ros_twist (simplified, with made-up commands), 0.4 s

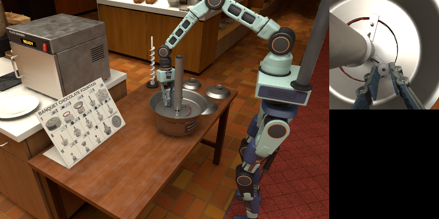R 544 83 141, -15 18 -97, 73 68 1, 24. Base. Camera 151 1313 923, 27 -80 -54, -95 -33 1

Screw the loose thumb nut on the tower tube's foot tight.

twist: {linear: {x: -0.003, y: -0.001, z: 0.002}, angular: {x: 0.00, y: 0.01, z: -0.62}}
gripper: {position: 0.016}
cmd_vel: {linear: {x: 0.000, y: 0.000}, angular: {z: 0.000}}
